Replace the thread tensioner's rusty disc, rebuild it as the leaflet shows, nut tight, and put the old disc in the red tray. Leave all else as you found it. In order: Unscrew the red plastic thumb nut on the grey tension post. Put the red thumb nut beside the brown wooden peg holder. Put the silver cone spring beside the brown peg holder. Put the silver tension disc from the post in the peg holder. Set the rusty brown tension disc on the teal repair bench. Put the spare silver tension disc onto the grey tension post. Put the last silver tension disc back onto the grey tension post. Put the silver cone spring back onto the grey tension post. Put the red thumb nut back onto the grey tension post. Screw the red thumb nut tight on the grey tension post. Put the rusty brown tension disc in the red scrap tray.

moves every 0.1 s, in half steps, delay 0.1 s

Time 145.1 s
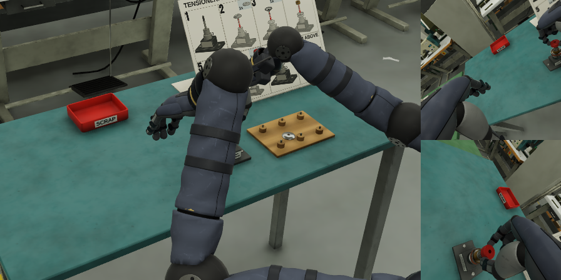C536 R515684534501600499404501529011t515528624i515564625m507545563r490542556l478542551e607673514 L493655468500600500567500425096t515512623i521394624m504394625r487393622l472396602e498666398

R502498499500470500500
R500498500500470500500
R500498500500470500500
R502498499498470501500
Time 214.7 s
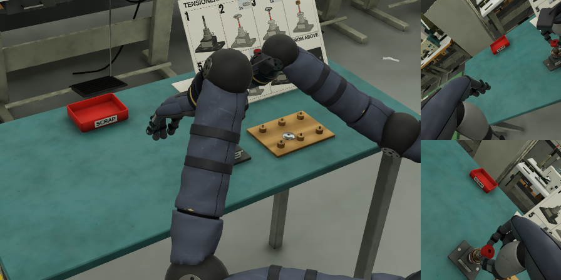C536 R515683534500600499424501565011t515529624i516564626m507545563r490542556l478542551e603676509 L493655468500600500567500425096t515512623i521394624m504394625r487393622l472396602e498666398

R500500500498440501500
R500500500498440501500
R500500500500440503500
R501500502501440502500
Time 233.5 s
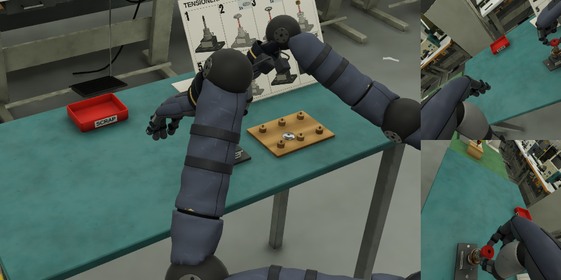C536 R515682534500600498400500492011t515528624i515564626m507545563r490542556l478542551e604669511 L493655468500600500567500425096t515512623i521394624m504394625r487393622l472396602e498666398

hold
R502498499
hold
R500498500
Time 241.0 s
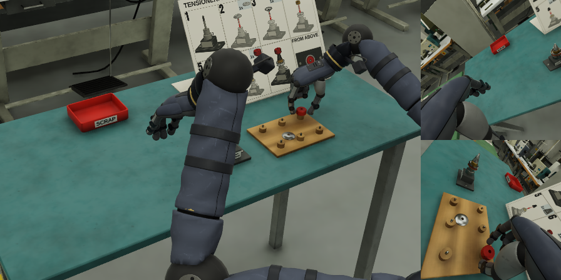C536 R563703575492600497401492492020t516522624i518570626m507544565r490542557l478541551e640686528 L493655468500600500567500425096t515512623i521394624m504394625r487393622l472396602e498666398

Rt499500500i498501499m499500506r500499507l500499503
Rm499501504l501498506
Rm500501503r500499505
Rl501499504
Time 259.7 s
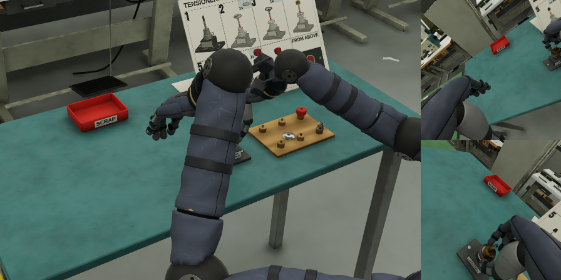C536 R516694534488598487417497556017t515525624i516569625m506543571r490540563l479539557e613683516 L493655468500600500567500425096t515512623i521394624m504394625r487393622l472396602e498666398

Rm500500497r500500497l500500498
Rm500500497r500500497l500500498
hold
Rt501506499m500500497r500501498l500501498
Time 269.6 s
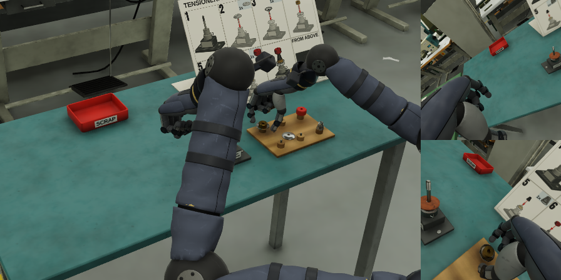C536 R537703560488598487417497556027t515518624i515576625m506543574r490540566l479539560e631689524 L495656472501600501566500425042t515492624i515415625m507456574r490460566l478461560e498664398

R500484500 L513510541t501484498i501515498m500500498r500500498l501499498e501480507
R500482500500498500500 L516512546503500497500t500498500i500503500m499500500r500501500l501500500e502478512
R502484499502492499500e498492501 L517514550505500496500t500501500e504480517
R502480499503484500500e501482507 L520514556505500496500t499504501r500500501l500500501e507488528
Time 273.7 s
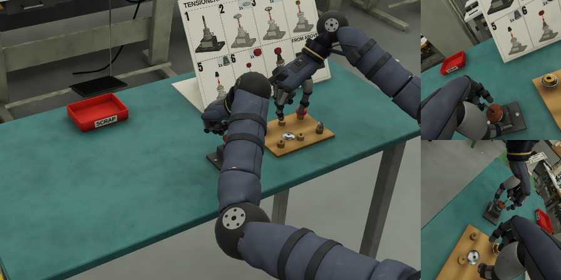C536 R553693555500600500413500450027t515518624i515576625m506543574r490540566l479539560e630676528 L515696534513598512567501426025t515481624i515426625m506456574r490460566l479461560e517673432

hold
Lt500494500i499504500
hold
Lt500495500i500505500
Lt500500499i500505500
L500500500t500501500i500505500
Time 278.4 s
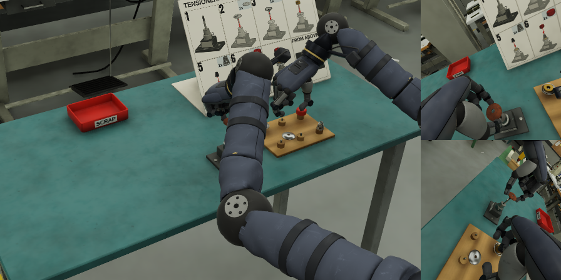C536 R553694555500600500413500450028t516517608i516576608m506543573r490540566l479539559e630677528 L515684534513598512567501426017t515475624i515432625m506455564r490458558l478458552e517667434

R502504499t501502498 L495458497
R500504500 L488460492t502492499r500499500
R500504500i500501500 L480462485
R499504498 L470470478
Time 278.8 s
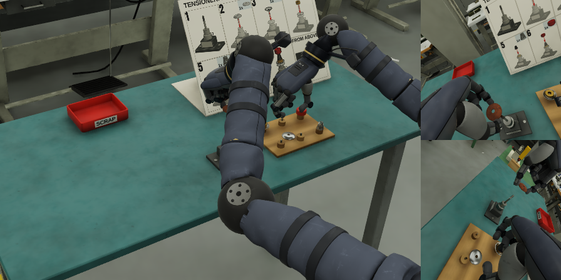C536 R553695555500600500413500450027t516518607i516575608m506543574r490540566l478539560e630677528 L514675533513598512567501426017t515475624i515432625m506455564r490458557l478458552e517660435

R499506498 L464478475
R500506500 L462490472
R500506500 L462496472
R500504500 L461498470
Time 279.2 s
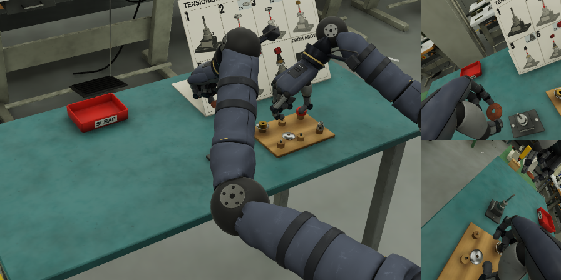C536 R553696555500600500413500450027t516518606i516576607m506543574r490540566l478539560e630678528 L507670527513598512567501426017t516475625i515432625m506455564r490458558l478458552e514659431

R500504500 L459498469t499492498
R500504500 L455496467
R500506500 L454494468
R500506500 L456496468
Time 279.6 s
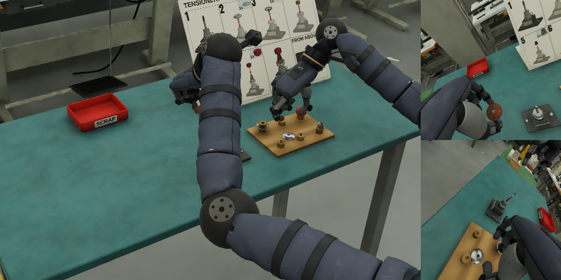C536 R553697555500600500413500450027t516518606i516576607m506543574r490540566l478539560e630678527 L497670521513598512567501426017t515475624i515432625m506455564r490458558l478458552e510660425

R500506500 L458498470
R502506499 L458498470
R502504499 L459496471
R500504500 L459496471e486496476
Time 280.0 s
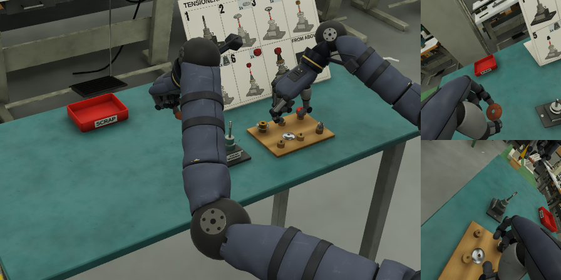C536 R553699555500600500413500450027t516518606i516576607m506543574r490540566l478539560e631679527 L488669514513598512567501425017t515475624i515432625m506455564r490458558l478458552e506660420

R500506500 L459498471e487496474
R500506500 L458496470e490498478
R500504500 L461496470e490498478
R500504500 L462496472
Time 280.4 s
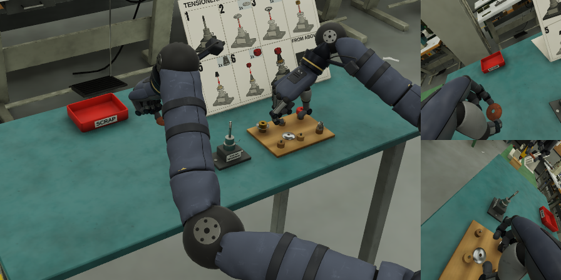C536 R553700555500600500413500450027t516518606i516576607m506543574r490540566l478539560e631680527 L478668508513598512567501426017t515475624i515432625m506455564r490458558l478458552e504660415

R502504499 L463496473
R502504499 L464498475
R500504500 L467498478
R500504500 L467496478
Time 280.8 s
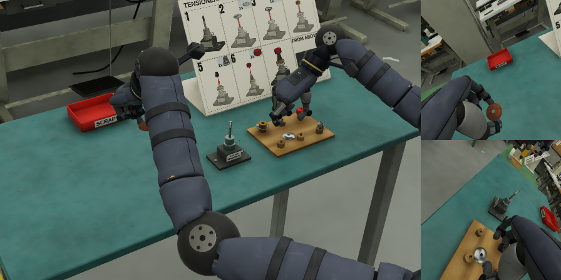C536 R553701555500600500413500450027t516518606i516576607m506543574r490540566l478539560e631680527 L470668502513598512567501426017t515475624i515432625m506455564r490458558l478458552e502659411

R502504499 L468496479
L471496480
R501502502 L472496481
R501504502 L475496482
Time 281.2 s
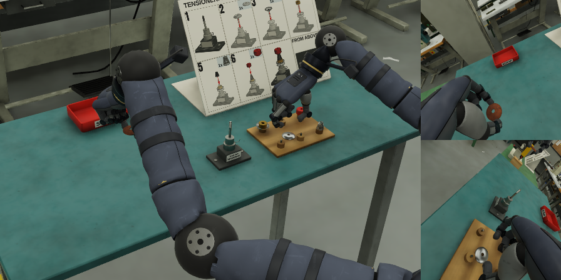C536 R553702555500600500413500450027t516518606i516576607m506543574r490540566l478539560e632681527 L463667497513598512567500426017t515475624i515432625m506455564r490458558l478458552e501658409

L479498484
R500502500 L480498485
R499502498 L484498487
L487498490
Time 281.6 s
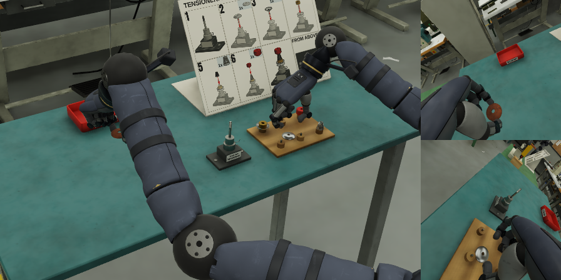C536 R553702555500600500413500450027t516518606i516576607m506543574r490540566l478539560e632681527 L458666494513598512567501426017t515475624i515432625m506455564r490458558l478458552e501657407

R500502500 L489500493
L495500497
L497500497
hold
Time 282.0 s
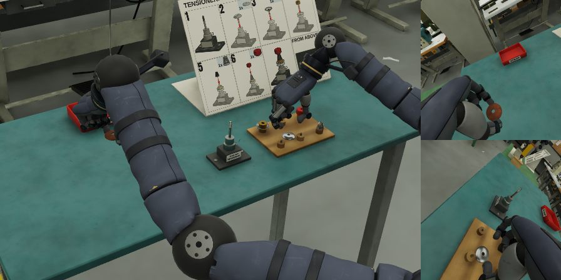C536 R553703555500600500413500450027t516518606i516576607m506543574r490540566l478539560e631681527 L455666492513598512567501426017t515475624i515432625m506455564r490458558l478458552e501657407

hold
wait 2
R500502500
R500506500 Lt502492498
R501510502
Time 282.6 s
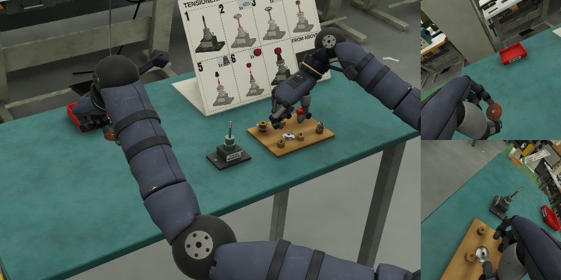C536 R553703555500600500413500450027t516518606i516576607m506543574r490540566l478539560e631681527 L455666492513598512567501426017t515475624i515432625m506455564r490458558l478458552e501657407

R501510502
R500510500 L500498500
R500510500
R500510500 Lt500492499
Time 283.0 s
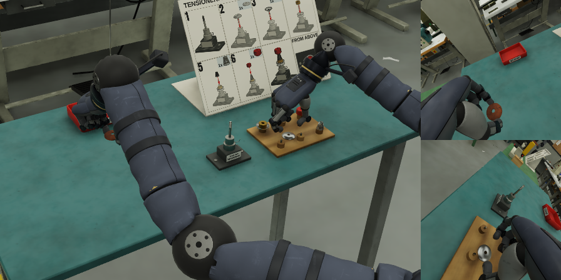C536 R553705555500600499413500450027t516518606i516576607m506543574r490540566l478539560e632683527 L455666492513598512567501426017t516475624i515432625m506455564r490458558l478458552e501657407

R500510500
R501512502 L500500500
R501512502
R500512500
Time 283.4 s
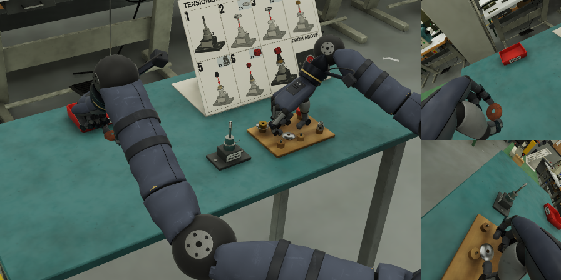C536 R553708555500600500413500450027t516518606i516576607m506543574r490540566l478539560e632684526 L455666492513598512567501426017t516475625i515432625m506455564r490458558l478458552e501657407

R502510499
R502510499
R500510500
R497508500
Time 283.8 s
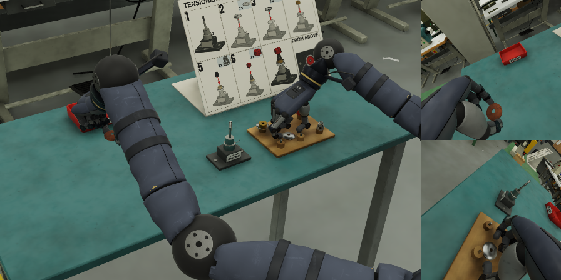C536 R553710555500600500413500450027t516518606i516576607m506543574r490540566l478539560e632685526 L455666492513598512567501426017t516475625i515432625m506455564r490458558l478458552e501657407

R497506500
R500504500
R500500500 Lt499492498
hold
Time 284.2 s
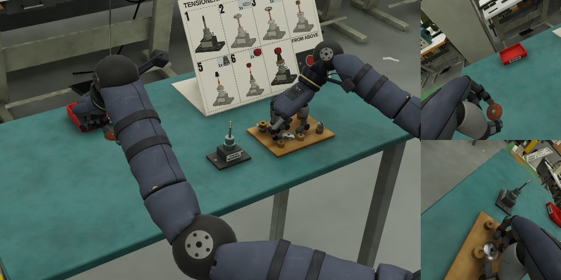C536 R553711555500600500413500450027t516518606i516576607m506543574r490540566l478539560e632686526 L455666492513598512567501426017t516475625i515432625m506455564r490458558l478458552e501657407

hold
hold
Ri500500501
hold
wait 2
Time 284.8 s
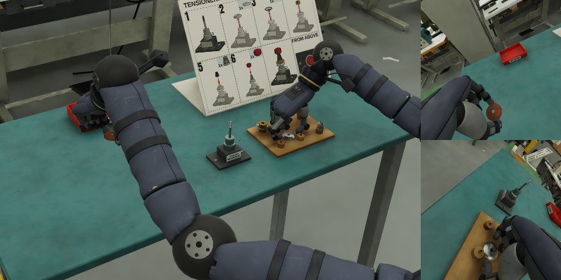C536 R553711555500600500413500450027t516518606i516576608m506543574r490540566l478539560e632685526 L455666492513598512567501426017t515475624i515432625m506455564r490458558l478458552e501657407

hold
Ri499501501
R502502499
hold
R501504502
hold
Ri500501500
Rt500502500i500498500
Rt501505500i501495500
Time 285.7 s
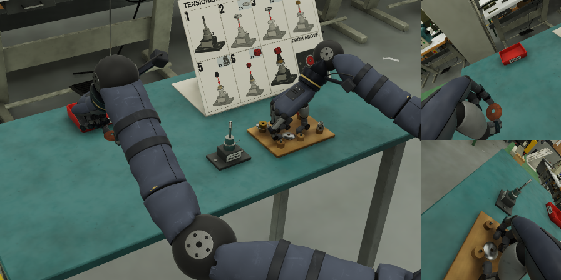C536 R553711555500600500413500450027t516518606i516576608m506543574r490540566l478539560e632686526 L455666492513598512567501426017t515475624i515432625m506455564r490458558l478458552e501657407

R500502500
Rt500503500i500495500
Ri500495500
Rt500501500i501495500
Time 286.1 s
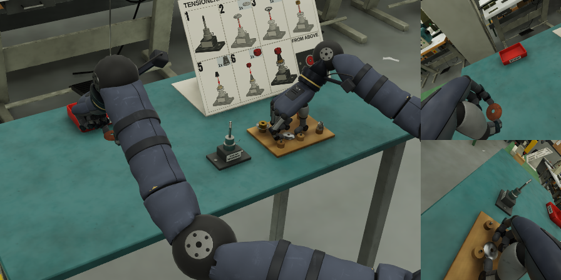C536 R553711555500600500413500450019t517523606i517570607m506543574r490540566l478539560e632686526 L455666492513598512567501426017t515475624i515432625m506455564r490458558l478458552e501657407

Rt500496500i501495500
Ri501496501
R500502500i500496500
Ri500496500
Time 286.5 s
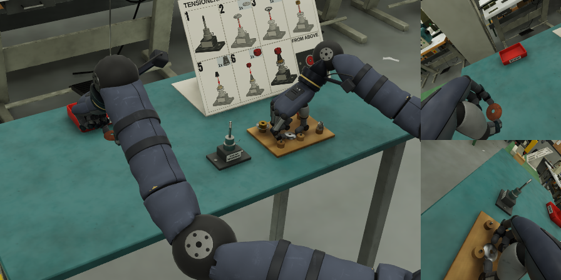C536 R553711555500600500413500450019t517520606i518565607m506543574r490540566l478539560e632686526 L455666492513598512567501426017t515475624i515432625m506455564r490458558l478458552e501657407

Ri500495500
Ri500500501 Lt502492499
Rt500503499i500499499m500500499r500500499l501500499
R501504502t500505499i500498499m500500497r500500497l501500497
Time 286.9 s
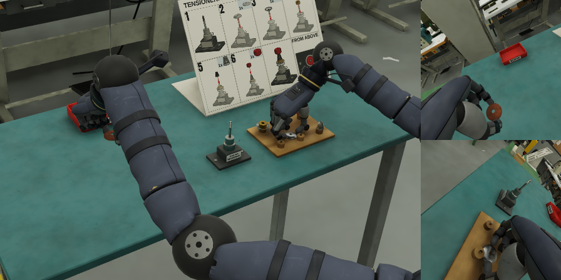C536 R553711555500600500413500450019t517519606i518562608m506543574r490540566l478539560e632686526 L455666492513598512567501426017t515475625i515432625m506455564r490458558l478458552e501657407

hold
R500502500i501496499m500500497r500500497l501500497
Rm500500497r500500497l501500497
Rm500500497
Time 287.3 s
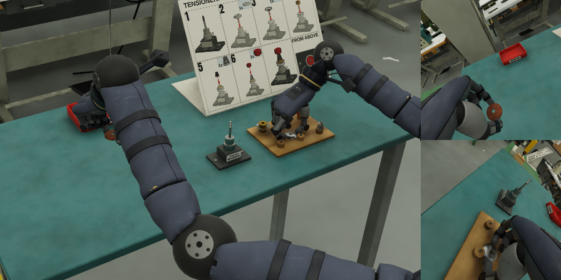C536 R553711555500600500413500450018t517521607i518564608m506543570r490540563l479539556e632686526 L455666492513598512567501426017t516475625i515432625m506455564r490458558l478458552e501657407

Rm500500497r500500497l500500498
Lt499492498
Rm500500497r500501497l500501498
R499502498
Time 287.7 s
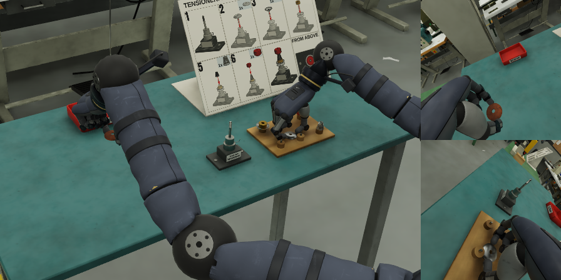C536 R553711555500600500413500450018t517521607i518564608m506544567r490540560l479539554e632686526 L455666492513598512567501426017t515475625i515432625m506455564r490458558l478458552e501657407

hold
hold
R497494500m500501499r500501499l500501499
R497490500
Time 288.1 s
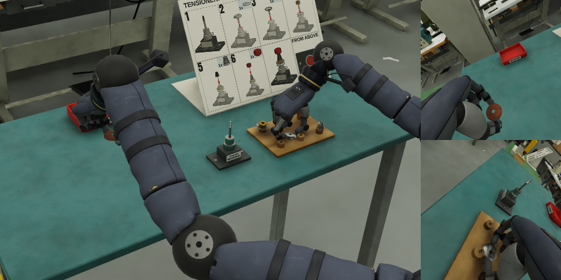C536 R553711555500600500413500450018t517521607i518564608m506544565r490541558l479540553e632686526 L455666492513598512567501426017t514475624i515432625m506455564r490458558l478458552e501657407

R497486500t499501499m500501500l500501500
R497484500t499500499i500496498m500500502r500500501l500500501
R500484500r500500502l500499502
R500486500m500499502
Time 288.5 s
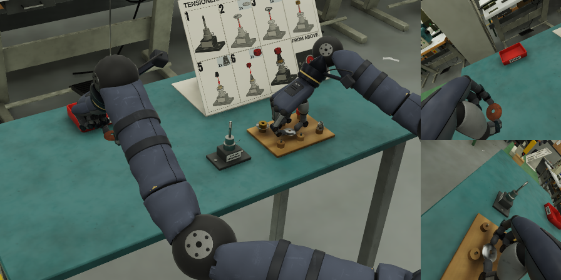C536 R552708555500600500413500450019t517521607i518564608m506544565r490542558l478541553e631684526 L455666492513598512567501426017t514475624i515432625m506455564r490458558l478458552e501657407

R500486500m500500502
R500486500
hold
R500496500
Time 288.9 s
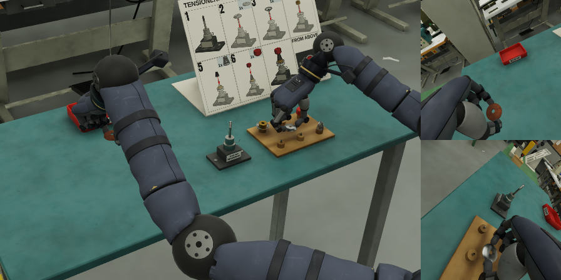C536 R552705555500600500413500450019t516520607i518564608m506544567r490542559l478540554e631682526 L455666492513598512567501426017t514475624i515432625m506455564r490458558l478458552e501657407

Lt502492498
hold
hold
R500498500
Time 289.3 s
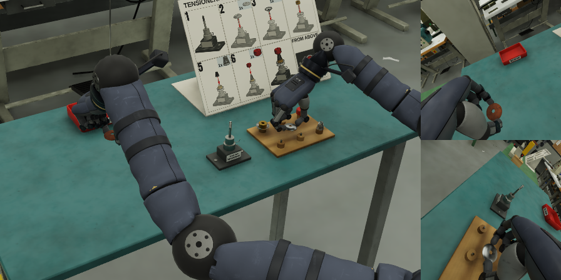C536 R552705555500600500413500450019t516520607i518564608m506544568r490542559l478540554e631682526 L455666492513598512567501426017t516475624i515432625m506455564r490458558l478458552e501657407

R499496498
R499490498
R499484498
R499478498 Lt500492499i501508498
